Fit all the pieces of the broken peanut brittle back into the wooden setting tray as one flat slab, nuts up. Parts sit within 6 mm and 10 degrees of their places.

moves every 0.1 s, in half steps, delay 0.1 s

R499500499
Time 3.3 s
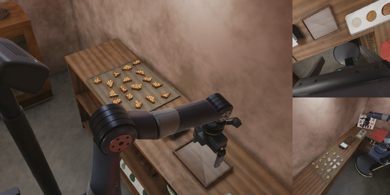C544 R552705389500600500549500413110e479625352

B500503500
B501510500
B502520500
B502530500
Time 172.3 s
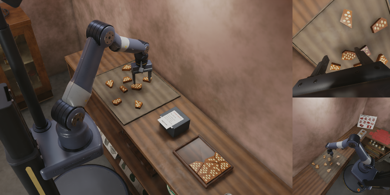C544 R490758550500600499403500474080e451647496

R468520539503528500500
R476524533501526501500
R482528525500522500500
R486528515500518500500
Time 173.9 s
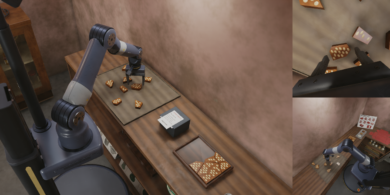C544 R482774562500600500400500507080e450658508

hold
R500498497
R502498496
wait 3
R500500497
R502502496
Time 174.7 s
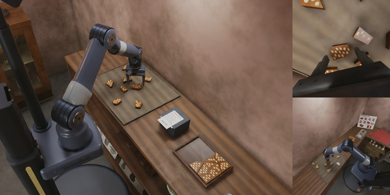C544 R482774562500600500400500507080e450658508

R502506496500502500500
R501510499
R501512499
R500510497
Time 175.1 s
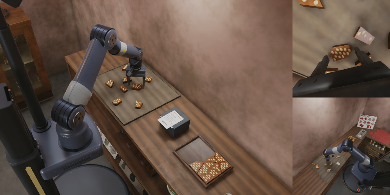C544 R482776562500600500400500508080e451659509

R499508499
hold
R499500499
R499498499500500500495
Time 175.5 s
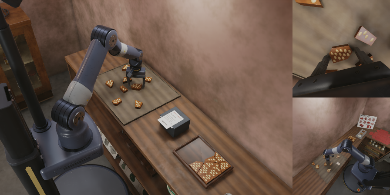C544 R482777562500600500400500508080e451660509

hold
R500498497500500500495
R499500496500500500495
R500500497500500500495
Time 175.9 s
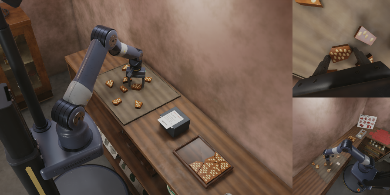C544 R482777562500600499400500508070e451660510

R499498499500500500495
R499498499500500500495
hold
R500498497501500499495
hold
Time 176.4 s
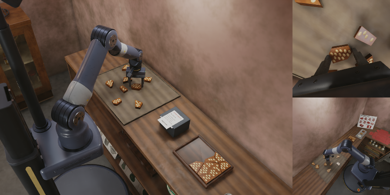C544 R482778562500600499400500508066e451660510

hold
hold
R501494499
R501488499
R501478499
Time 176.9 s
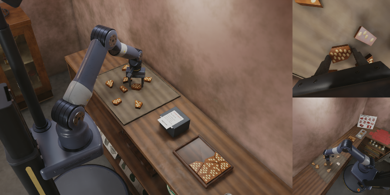C544 R482777562500600500400500508066e451660509

R501470499
R502462496500496500500
R503456492500492500500
R508452485499486501500
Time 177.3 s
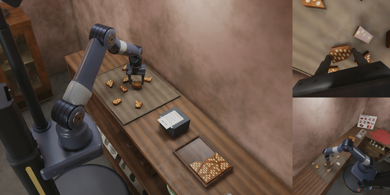C544 R483771562500600500400500507066e450657507

R513450478499478501500
R520454469500472500500
R526460460500468500500
R532468455500466500500
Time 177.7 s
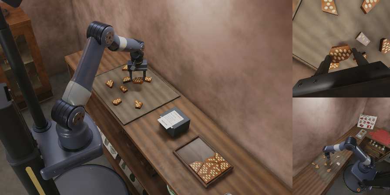C544 R486761558500600499400500491066e449651501

R535474452500466500500
R537480451500464500500
R535486452500464500500
R535486452500464500500
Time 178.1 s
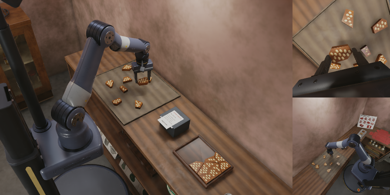C544 R493756548500600499406500465066e452646494

R532486452500466500500
R531490454500466500500
R532494455500464500500
R531498454500464500500
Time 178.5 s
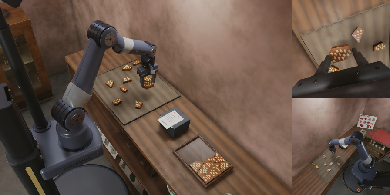C544 R501753538500600500419500441066e454644488

R532500452500466500500
R531500454500466500500
R531502454499464499500
R531500454499464499500
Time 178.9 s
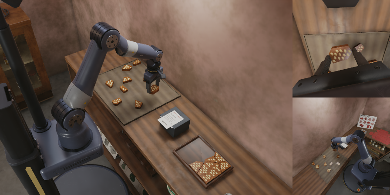C544 R508753528500600500438500421066e457643484

R531498456500466500500
R531496456500464500500
R529496455500464500500
R529496455500464500500
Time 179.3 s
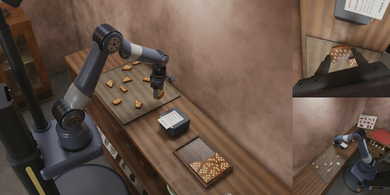C544 R515754518500600500462500407066e460643479

R528498456500466500500
R529498458500466500500
R531498456500464500500
R532498458499464499500
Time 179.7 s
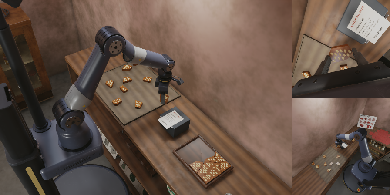C544 R522753509500600500488500401066e464643475

R531498459499464499500
R529498460500464500500
R529498458500464500500
R528498459500466500500
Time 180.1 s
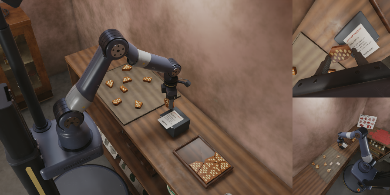C544 R529753500500600500517500401066e467644471

R528498459500466500500
R528498456499464499500
R531498456499464499500
R531500456500466500500
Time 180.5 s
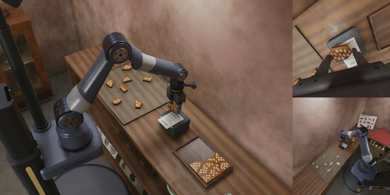C544 R535753490500600500543500410066e470645467

R529502455500466500500
R531498456500464500500
R531496459500464500500
R532496458500464500500
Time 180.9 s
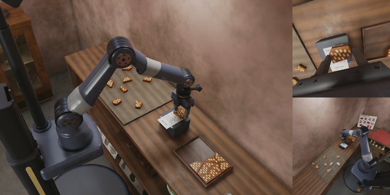C544 R542753481500600500565500424066e474648463

R531496456499464499500
R529496455499464499500
R528496453500466500500
R528496453500466500500
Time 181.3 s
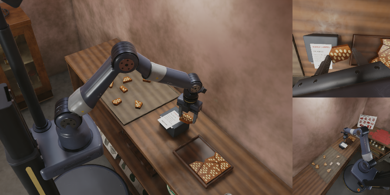C544 R550753471500600499584499445066e478650458

R531498454500464500500
R532500452500464500500
R532500452500464500500
R534502451499466499500
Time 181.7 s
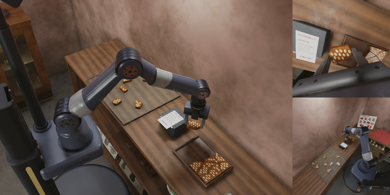C544 R557753461500600500595500470066e482654453

R535504450499466499500
R535508450500464500500
R535512447500464500500
R534518451499468499500
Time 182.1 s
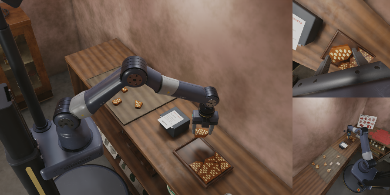C544 R565754450500600500600500497066e488660448

R529522458499472499500
R524528467500474500500
R520532474500478500500
R511532485500484500500
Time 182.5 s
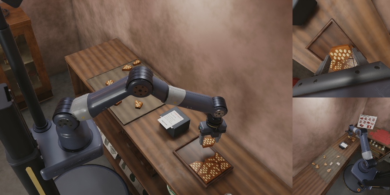C544 R572759441500600499598500520066e493669444

R505530493499488499500
R500526497499492499500
R497524500
R497518500
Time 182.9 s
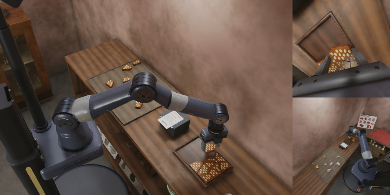C544 R574766439500600499596500529066e496674443

R499512501
R499510501
R497508500
R496506498
